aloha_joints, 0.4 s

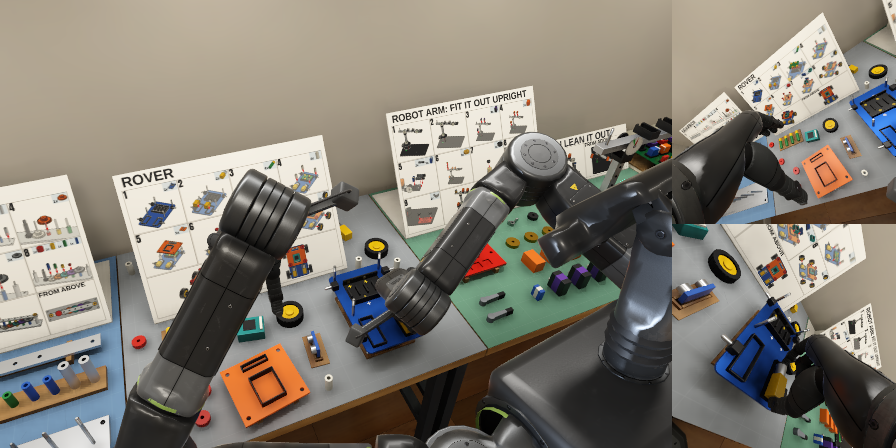R joints 120 -9 -99 106 79 -109 110, 379 58 73, 0 -38 -93, 99 -10 5, 36, tips 14 11 124, 15 79 126, 6 45 62, -10 43 56, -22 42 51. L joints 102 64 -37 119 88 -116 48, 397 312 278, 0 0 -100, -100 0 0, 96, tips 15 12 123, 21 -106 124, 4 -106 125, -13 -107 122, -28 -104 102. Torso joints 178. Base. Camera -50 439 758, 67 -37 -64, -48 -88 0
[1.785, 1.121, -0.640, 2.082, 1.528, -2.019, 0.834, 1.00, 0.015, 0.012, 0.123, 0.021, -0.106, 0.124, 0.004, -0.106, 0.125, -0.013, -0.107, 0.122, -0.028, -0.104, 0.102, 2.091, -0.158, -1.723, 1.858, 1.385, -1.910, 1.917, 0.37, 0.014, 0.011, 0.124, 0.015, 0.079, 0.126, 0.006, 0.045, 0.062, -0.010, 0.043, 0.056, -0.022, 0.042, 0.051, 0.178, 0.000, 0.000, 0.000]

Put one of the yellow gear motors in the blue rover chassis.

[1.785, 1.121, -0.640, 2.083, 1.528, -2.019, 0.835, 1.00, 0.015, 0.012, 0.123, 0.021, -0.106, 0.124, 0.004, -0.106, 0.125, -0.013, -0.107, 0.122, -0.028, -0.104, 0.102, 2.093, -0.158, -1.721, 1.859, 1.387, -1.912, 1.916, 0.50, 0.014, 0.003, 0.124, 0.015, 0.089, 0.126, 0.006, 0.044, 0.068, -0.010, 0.040, 0.061, -0.021, 0.040, 0.056, 0.178, 0.000, 0.000, 0.000]
